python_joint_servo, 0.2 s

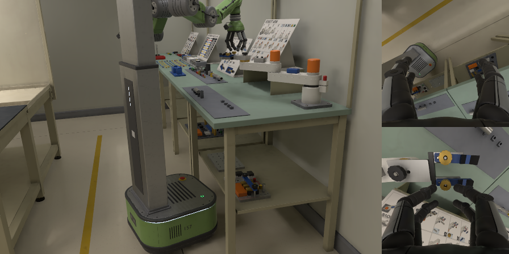R joints -27 -16 75 53 126 139 46, 460 -3 1032, 5 1 -100, -30 95 0, 32, tips 18 -24 147, 18 24 147, -18 24 147, -18 -23 147. L joints 100 -18 47 89 105 165 -128, 22 539 992, 0 0 -100, 68 73 0, 126, tips 18 74 147, 18 -74 147, -18 -74 147, -18 74 147. Torso joints 836. Base. Camera -643 -1604 1196, 42 85 -30, 89 -46 -4
right.servo_j([-0.476, -0.284, 1.312, 0.920, 2.199, 2.430, 0.809])
right.gripper.move(0.032)
right.move_thumb(0.018, -0.024, 0.147)
right.move_index(0.018, 0.024, 0.147)
right.move_middle(-0.018, 0.024, 0.147)
right.move_ring(-0.018, -0.023, 0.147)
left.servo_j([1.744, -0.317, 0.819, 1.559, 1.831, 2.880, -2.240])
left.gripper.move(0.126)
left.move_thumb(0.018, 0.074, 0.147)
left.move_index(0.018, -0.074, 0.147)
left.move_middle(-0.018, -0.074, 0.147)
left.move_ring(-0.018, 0.074, 0.147)
torso.move(0.836)
base.move(0.000, 0.000, 0.000)

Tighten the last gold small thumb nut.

right.servo_j([-0.475, -0.327, 1.379, 0.876, 2.279, 2.371, 0.357])
right.move_middle(-0.018, 0.023, 0.147)
right.move_ring(-0.018, -0.023, 0.146)
